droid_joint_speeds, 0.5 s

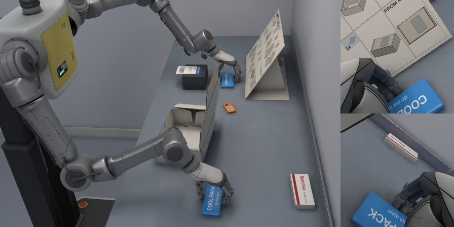R joints 20 12 -9 94 4 -74 18, 677 -275 17, 3 -1 -100, 100 -4 3, 55, tips 12 13 134, 25 84 135, 6 84 135, -11 84 132. L joints 61 71 -109 80 20 -13 96, 684 500 16, 2 0 -100, -100 -5 -2, 56, tips 12 -12 134, 25 -84 136, 6 -84 136, -11 -84 132. Torso joints 832. Base. Camera 771 -1215 988, -18 81 -56, 98 17 -8

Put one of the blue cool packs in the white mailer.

[0.01, 0.01, 0.01, 0.04, 0.01, -0.05, 0.00, 0.63, 0.000, 0.030, -0.006, -0.002, -0.011, -0.002, 0.000, 0.001, -0.002, 0.000, 0.001, -0.001, 0.05, 0.03, -0.04, 0.06, 0.03, -0.02, -0.01, 0.63, 0.000, -0.029, -0.005, -0.002, 0.015, -0.003, 0.000, 0.010, -0.002, 0.000, 0.003, -0.001, 0.000, 0.000, 0.000, 0.000]
